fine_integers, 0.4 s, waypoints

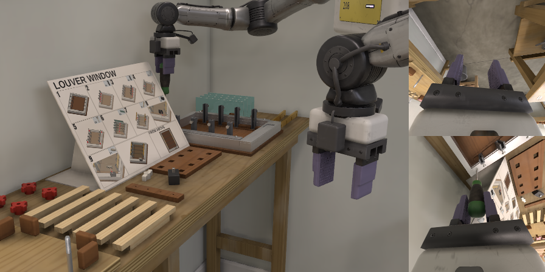R 500 -495 238, 2 1 -100, -57 82 0, 29. L 266 401 200, 0 1 -100, -58 82 0, 52. Base. Camera 527 1003 453, -10 -95 -28, -99 10 0
50026,-49530,23793,-9281,29773,71,2857,26588,40101,20041,-9460,29910,92,5174,0,0,0

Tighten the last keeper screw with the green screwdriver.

50042,-49702,23747,-14703,27460,51,1948,26583,40064,20026,-9459,29911,88,5174,6,13,-1
